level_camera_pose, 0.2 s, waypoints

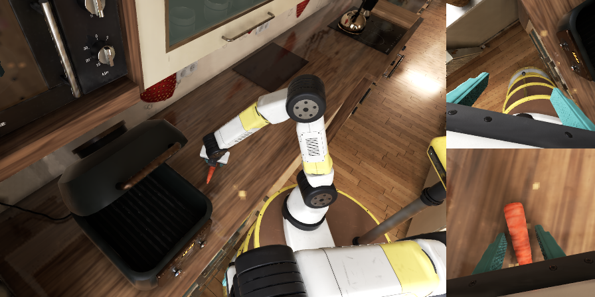R 101 981 700, 9 92 38, 97 0 -25, 51. L 102 593 70, 0 100 0, -10 0 99, 110. Camera 1005, 11 78 62, 99 -14 0
R525745425509592538597500475051 L526648267500600500490500599110

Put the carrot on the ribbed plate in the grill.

R526747426509592538597500476051
